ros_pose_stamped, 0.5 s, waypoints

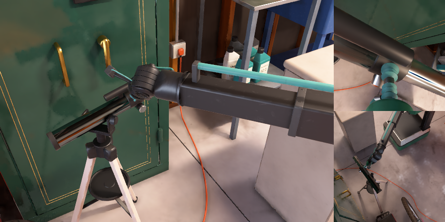R 895 501 771, 71 -9 -70, 54 -57 62, 0. Camera 148 800 1340, 69 -38 -62, -49 -87 0
pose: {position: {x: 0.8946, y: 0.5010, z: 0.7709}, orientation: {x: 0.824, y: 0.412, z: 0.324, w: 0.217}}
gripper: {position: 0.0000}

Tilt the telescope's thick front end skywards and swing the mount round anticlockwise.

pose: {position: {x: 0.9233, y: 0.4979, z: 0.7513}, orientation: {x: 0.792, y: 0.475, z: 0.365, w: 0.121}}
